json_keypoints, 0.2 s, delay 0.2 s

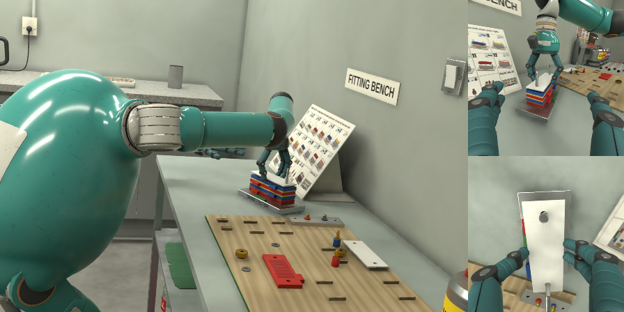R 657 -144 91, 0 0 -100, 99 -17 0, 51, tips 0 -35 145, 12 34 147, -12 34 147. L 621 19 129, 18 -98 -9, -98 -18 0, 126, tips 0 75 145, 12 -74 147, -12 -74 147. Base. Camera -782 -1230 583, 73 64 -24, 67 -73 11
{"right": {"points": [656.3, -143.7, 211.4, 621.5, -137.8, 91.3, 691.6, -149.8, 91.5], "thumb": [0.0, -34.5, 145.4], "index": [11.5, 33.8, 146.7], "middle": [-11.5, 33.7, 146.9]}, "left": {"points": [599.6, 136.5, 139.4, 548.8, 6.0, 128.7, 692.6, 31.7, 129.3], "thumb": [0.0, 75.1, 145.5], "index": [11.5, -74.1, 146.5], "middle": [-11.5, -74.1, 146.5]}, "base": [0.0, 0.0, 0.000]}

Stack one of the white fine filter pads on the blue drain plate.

{"right": {"points": [657.2, -143.9, 204.9, 629.5, -139.3, 84.8, 685.2, -148.8, 84.9], "thumb": [0.0, -24.8, 143.8], "index": [11.5, 25.5, 145.6], "middle": [-11.5, 25.4, 145.7]}, "base": [0.0, -0.1, 0.000]}
